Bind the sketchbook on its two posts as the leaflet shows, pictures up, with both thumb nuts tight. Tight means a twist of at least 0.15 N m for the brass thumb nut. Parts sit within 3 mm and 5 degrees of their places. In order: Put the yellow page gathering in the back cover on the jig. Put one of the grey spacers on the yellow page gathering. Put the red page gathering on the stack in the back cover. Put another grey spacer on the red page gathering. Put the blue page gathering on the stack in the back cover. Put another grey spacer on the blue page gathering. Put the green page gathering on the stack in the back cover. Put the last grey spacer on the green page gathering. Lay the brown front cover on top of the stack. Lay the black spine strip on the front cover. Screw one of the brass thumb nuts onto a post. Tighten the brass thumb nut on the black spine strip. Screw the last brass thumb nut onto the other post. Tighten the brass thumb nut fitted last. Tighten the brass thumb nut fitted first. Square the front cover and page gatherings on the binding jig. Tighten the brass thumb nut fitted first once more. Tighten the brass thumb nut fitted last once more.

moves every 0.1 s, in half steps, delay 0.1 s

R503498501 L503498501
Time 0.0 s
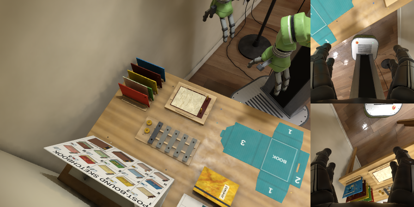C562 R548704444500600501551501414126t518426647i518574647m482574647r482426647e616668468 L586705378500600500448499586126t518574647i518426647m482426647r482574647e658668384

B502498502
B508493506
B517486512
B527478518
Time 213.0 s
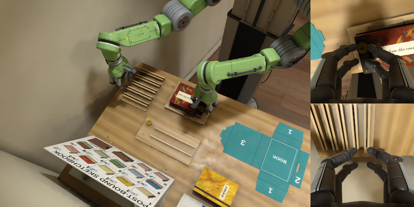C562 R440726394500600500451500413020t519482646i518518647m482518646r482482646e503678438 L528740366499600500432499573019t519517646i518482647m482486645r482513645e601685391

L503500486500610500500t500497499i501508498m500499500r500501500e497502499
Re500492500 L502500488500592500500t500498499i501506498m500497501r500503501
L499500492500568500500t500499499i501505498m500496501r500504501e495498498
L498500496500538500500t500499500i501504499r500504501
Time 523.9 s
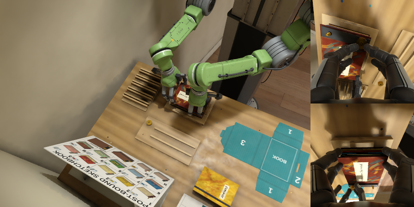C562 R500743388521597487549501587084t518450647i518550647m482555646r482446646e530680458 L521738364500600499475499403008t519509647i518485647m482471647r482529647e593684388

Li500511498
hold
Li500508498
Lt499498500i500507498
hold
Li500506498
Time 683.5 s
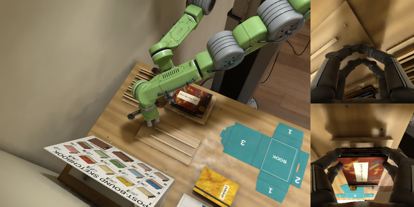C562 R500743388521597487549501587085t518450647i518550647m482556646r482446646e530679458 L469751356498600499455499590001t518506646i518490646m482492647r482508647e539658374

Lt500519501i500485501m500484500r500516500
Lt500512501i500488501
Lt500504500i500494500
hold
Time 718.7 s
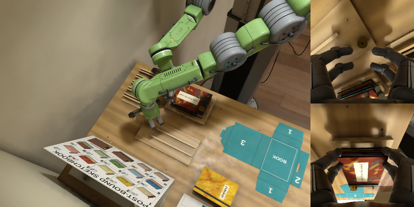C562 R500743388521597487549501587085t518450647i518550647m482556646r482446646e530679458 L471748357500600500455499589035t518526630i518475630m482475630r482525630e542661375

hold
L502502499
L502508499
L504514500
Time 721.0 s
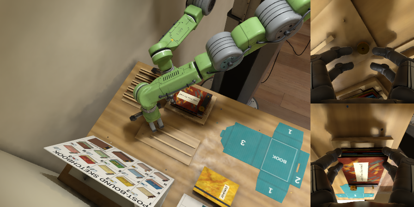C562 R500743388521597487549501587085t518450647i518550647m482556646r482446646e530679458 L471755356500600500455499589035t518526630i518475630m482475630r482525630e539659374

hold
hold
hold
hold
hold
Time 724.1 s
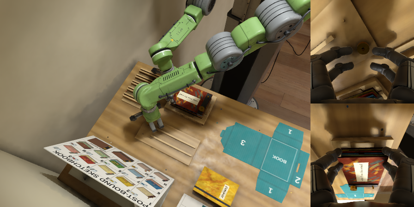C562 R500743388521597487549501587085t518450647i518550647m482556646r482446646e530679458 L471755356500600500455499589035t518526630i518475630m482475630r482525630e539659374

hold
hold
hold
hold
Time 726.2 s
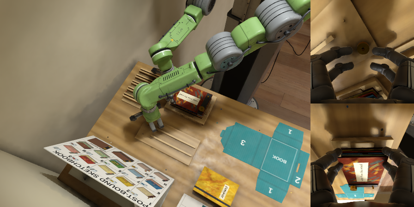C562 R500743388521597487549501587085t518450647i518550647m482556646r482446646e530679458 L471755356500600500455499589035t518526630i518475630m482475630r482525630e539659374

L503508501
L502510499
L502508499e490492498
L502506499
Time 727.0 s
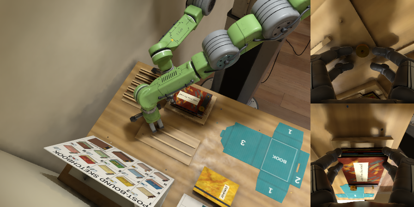C562 R500743388521597487549501587085t518450647i518550647m482555646r482446646e530680458 L471758356500600500455499589035t518525630i518474630m482475630r482525630e535655373

hold
hold
hold
L504500500
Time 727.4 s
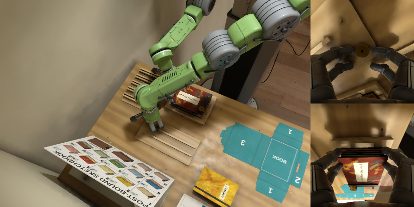C562 R500743388521597487549501587085t518450647i518550647m482555646r482446646e530680458 L471758356500600500455499589035t518525630i518474630m482475630r482525630e535655373

hold
hold
hold
hold
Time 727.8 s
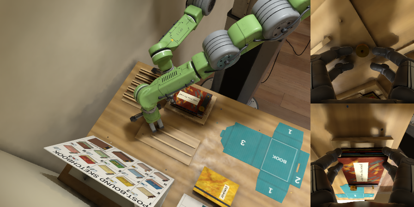C562 R500743388521597487549501587085t518450647i518550647m482556646r482446646e530680458 L471758356500600500456499590035t518525630i518474630m482475630r482525630e536656373

hold
hold
hold
hold
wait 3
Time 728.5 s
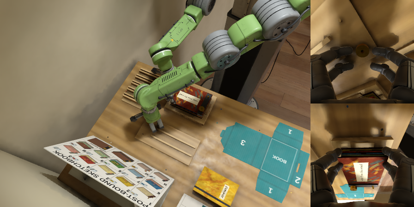C562 R500743388521597487549501587085t518450647i518550647m482556646r482446646e530680458 L471758356500600500456499590035t518525630i518474630m482475630r482525630e536656373

hold
hold
hold
hold
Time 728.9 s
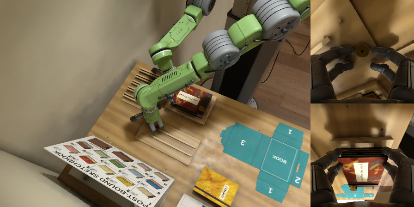C562 R500743388521597487549501587085t518450647i518550647m482556646r482446646e530680458 L471758356500600500456499590035t518525630i518475630m482475630r482525630e536656373

hold
hold
hold
hold
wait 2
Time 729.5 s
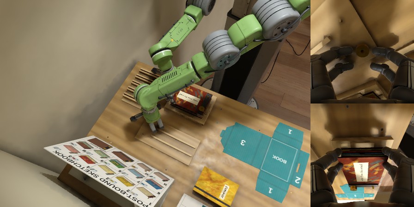C562 R500743388521597487549501587085t518450647i518550647m482556646r482446646e530680458 L471758356500600500456499590035t518525630i518474630m482475630r482525630e536656373

hold
hold
hold
hold
hold
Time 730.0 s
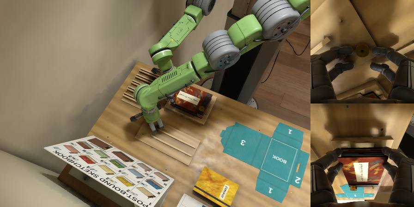C562 R500743388521597487549501587085t518450647i518550647m482556646r482446646e530680458 L471758356500600500456499590035t518525630i518475630m482475630r482525630e536656373

hold
hold
hold
hold
hold
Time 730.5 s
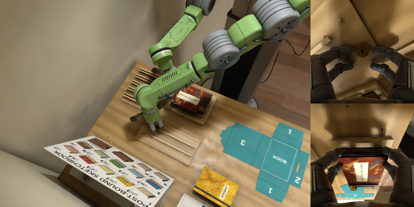C562 R500743388521597487549501587085t518450647i518550647m482556646r482446646e530680458 L471758356500600500456499590035t518525630i518475630m482475630r482525630e536656373

hold
hold
hold
hold
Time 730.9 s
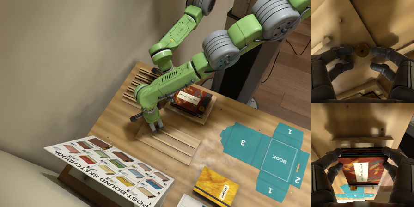C562 R500743388521597487549501587085t518450647i518550647m482556646r482446646e530680458 L471758356500600500456499590035t518525630i518475630m482475630r482525630e536656373

hold
hold
hold
hold
hold
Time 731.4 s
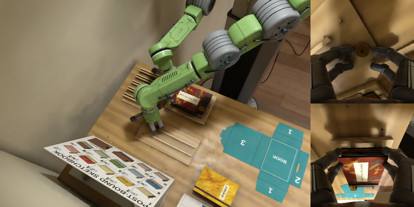C562 R500743388521597487549501587085t518450647i518550647m482556646r482446646e530680458 L471758356500600500456499590035t518525630i518475630m482475630r482525630e536656373

hold
hold
hold
hold
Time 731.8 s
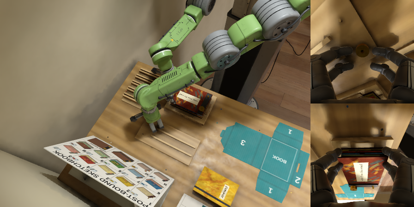C562 R500743388521597487549501587085t518450647i518550647m482556646r482446646e530680458 L471758356500600500456499590035t518525630i518475630m482475630r482525630e536656373

hold
hold
hold
hold
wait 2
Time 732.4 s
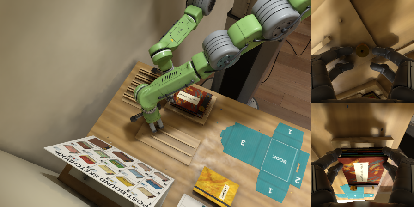C562 R500743388521597487549501587085t518450647i518550647m482556646r482446646e530680458 L471758356500600500456499590035t518525630i518475630m482475630r482525630e536656373

hold
hold
hold
hold
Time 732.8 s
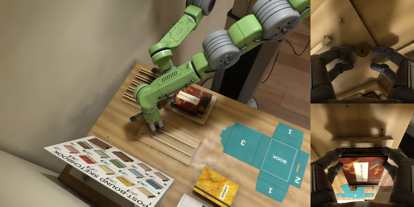C562 R500743388521597487549501587085t518450647i518550647m482556646r482446646e530680458 L471758356500600500456499590035t518525630i518475630m482475630r482525630e536656373

hold
hold
hold
hold
hold
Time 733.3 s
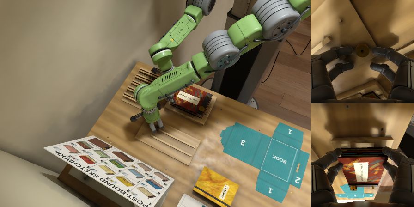C562 R500743388521597487549501587085t518450647i518550647m482556646r482446646e530680458 L471758356500600500456499590035t518525630i518475630m482475630r482525630e536656373

hold
hold
hold
hold
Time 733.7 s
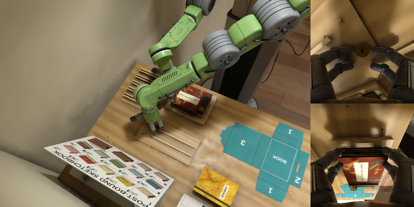C562 R500743388521597487549501587085t518450647i518550647m482556646r482446646e530680458 L471758356500600500456499590035t518525630i518475630m482475630r482525630e536656373

Lt500498500i500502500m500502500r500498500
L504502498t500495500i500504500m500504500r500496500
Lr500496500
Li500504501m500504501r500496501
Lt500498501i500504501m500504501r500496501
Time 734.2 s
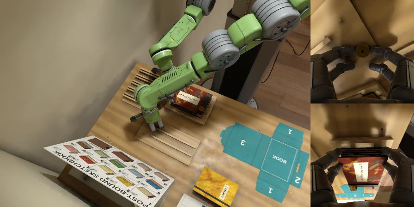C562 R500743388521597487549501587085t518450647i518550647m482555646r482446646e530680458 L471758356499600500456499590027t518521630i518478630m482478630r482522630e535655373

Lt500498501i500504501m500504501r500495501
L503502501t500497500i500505500m500505500r500495499
Lt500497500i500505500m500505500r500494499
Lt500497500i500505500m500505500r500495499
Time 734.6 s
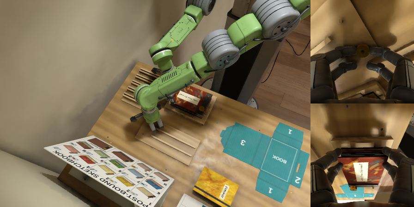C562 R500743388521597487549501587085t518450647i518550647m482556646r482446646e530680458 L471758356499600500455499589020t518518630i518482630m482483630r482516631e535655373

Lt500497500m500505500r500495500
Lt500496500i500505500m500505500r500495500
Lm500505500r500496500
Lt500496500i500504500m500504500r500495500
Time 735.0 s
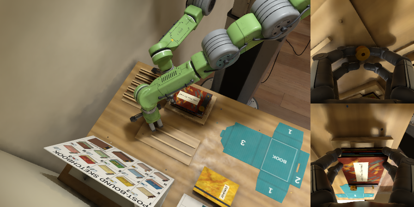C562 R500743388521597487549501587085t518450647i518550647m482556646r482446646e530680458 L471758356499600500455499590012t518515630i518487630m482489630r482510630e535655373

Lt500496501i500504501m500504501r500496501
Lt500496501i500504501m500504501r500496501
Lt500496500i500505500m500505500r500497500
Lt500496500i500505500
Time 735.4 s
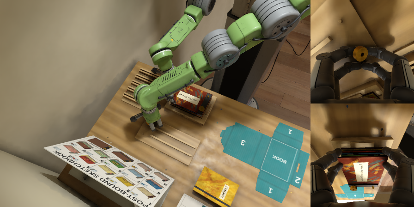C562 R500743388521597487549501587085t518450647i518550647m482555646r482446646e530680458 L471758356499600500455499589004t518510631i518490631m482493631r482507631e535655373

Lt500495500i500505500
hold
Lt500499499i500503498m500503498r500497498
Lt500497498i500507496m500507496r500494496
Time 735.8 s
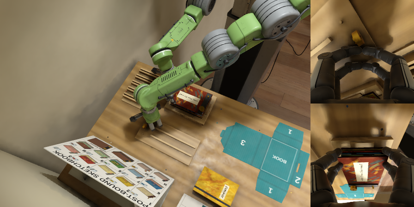C562 R500743388521597487549501587085t518450647i518550647m482556646r482446646e530680458 L470757356499600500455499590000t518507631i518491632m482494631r482506631e535655373

Lr500493496
hold
hold
hold
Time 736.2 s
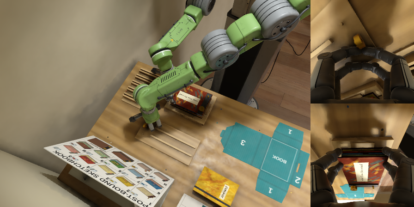C562 R500743388521597487549501587085t518450647i518550647m482556646r482446646e530680458 L470757356499600500455499590000t518507630i518492630m482495631r482506631e535654373

hold
hold
hold
hold
hold
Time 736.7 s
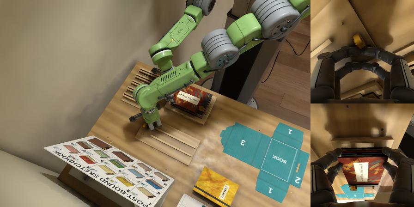C562 R500744388521597487549501587085t518450647i518550647m482556646r482446646e530680458 L470757356499600500455499589000t518507630i518492630m482494631r482506631e535654373

hold
hold
hold
hold
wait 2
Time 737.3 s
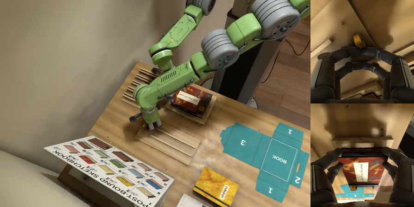C562 R500743388521597487549501587085t518450647i518550647m482556646r482446646e530680458 L470757356499600500455499589000t518507630i518492630m482494631r482506631e535654373

hold
hold
hold
hold
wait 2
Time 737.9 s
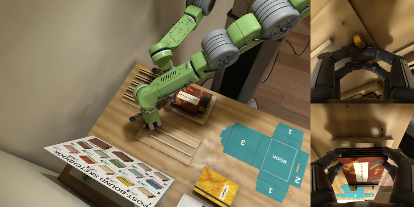C562 R500743388521597487549501587085t518450647i518550647m482556646r482446646e530680458 L470757356499600500455499589000t518507630i518492630m482494631r482506631e535654373

hold
hold
hold
hold
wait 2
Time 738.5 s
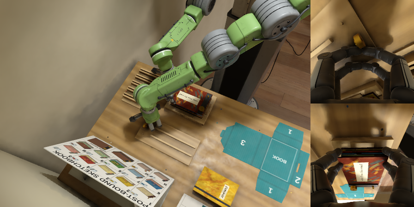C562 R500743388521597487549501587085t518450647i518550647m482556646r482446646e530680458 L470757356499600500455499589000t518507630i518492630m482494631r482506631e535654373

hold
hold
hold
hold
hold
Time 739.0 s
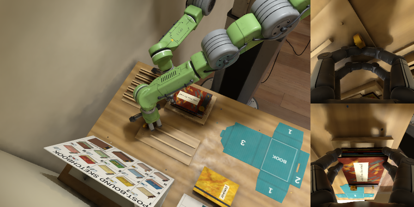C562 R500743388521597487549501587085t518450647i518550647m482556646r482446646e530680458 L470757356499600500455499589000t518507630i518492630m482494631r482506631e535654373

hold
hold
hold
hold
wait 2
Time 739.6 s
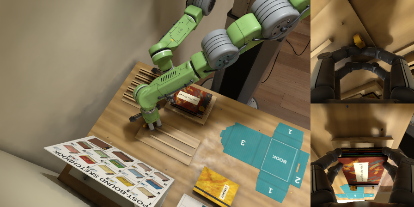C562 R500743388521597487549501587085t518450647i518550647m482556646r482446646e530680458 L470757356499600500455499589000t518507630i518492630m482494631r482506631e535654373

hold
hold
hold
hold
hold
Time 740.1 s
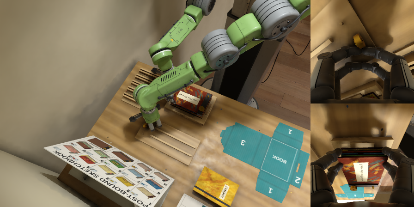C562 R500743388521597487549501587085t518450647i518550647m482556646r482446646e530680458 L470757356499600500455499589000t518507630i518492630m482494631r482506631e535654373

hold
hold
hold
hold
hold
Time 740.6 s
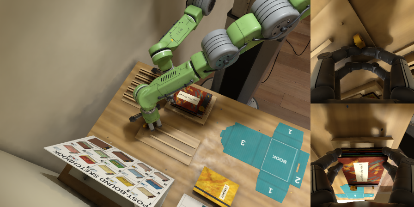C562 R500743388521597487549501587085t518450647i518550647m482556646r482446646e530680458 L470757356499600500455499589000t518507630i518492630m482494631r482506631e535654373

hold
hold
hold
hold
hold
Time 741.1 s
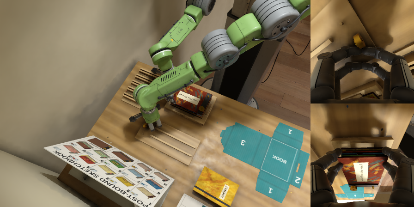C562 R500743388521597487549501587085t518450647i518550647m482556646r482446646e530680458 L470757356499600500455499589000t518507630i518492630m482494631r482506631e535654373

hold
hold
hold
hold
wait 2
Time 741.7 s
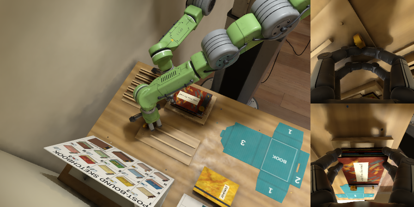C562 R500743388521597487549501587085t518450647i518550647m482556646r482446646e530680458 L470757356499600500455499589000t518507630i518492630m482494631r482506631e535654373

hold
hold
hold
hold
hold
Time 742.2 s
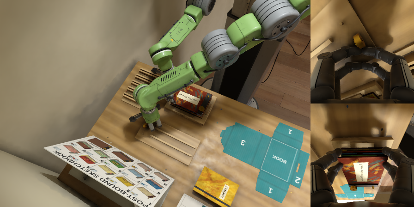C562 R500743388521597487549501587085t518450647i518550647m482556646r482446646e530680458 L470757356499600500455499589000t518507630i518492630m482494631r482506631e535654373

hold
hold
hold
hold
hold
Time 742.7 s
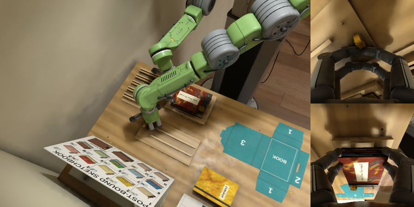C562 R500743388521597487549501587085t518450647i518550647m482556646r482446646e530680458 L470757356499600500455499589000t518507630i518492630m482494631r482506631e535654373

hold
hold
hold
hold
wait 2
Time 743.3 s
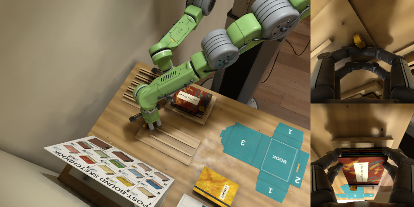C562 R500743388521597487549501587085t518450647i518550647m482556646r482446646e530680458 L470757356499600500455499589000t518507630i518492630m482494631r482506631e535654373

hold
hold
hold
hold
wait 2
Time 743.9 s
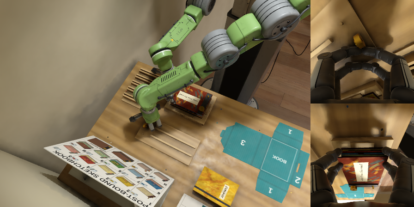C562 R500743388521597487549501587085t518450647i518550647m482556646r482446646e530680458 L470757356499600500455499589000t518507630i518492630m482494631r482506631e535654373

hold
hold
hold
hold
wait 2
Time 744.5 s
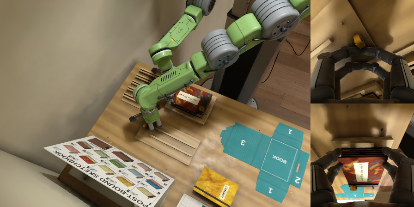C562 R500743388521597487549501587085t518450647i518550647m482556646r482446646e530680458 L470757356499600500455499589000t518507630i518492630m482494631r482506631e535654373

hold
hold
hold
hold
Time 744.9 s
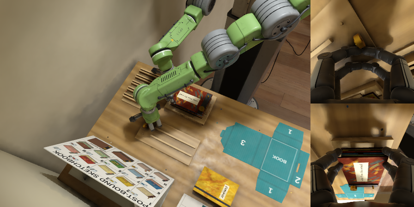C562 R500743388521597487549501587085t518450647i518550647m482556646r482446646e530680458 L470757356499600500455499589000t518507630i518492630m482494631r482506631e535654373

hold
hold
hold
hold
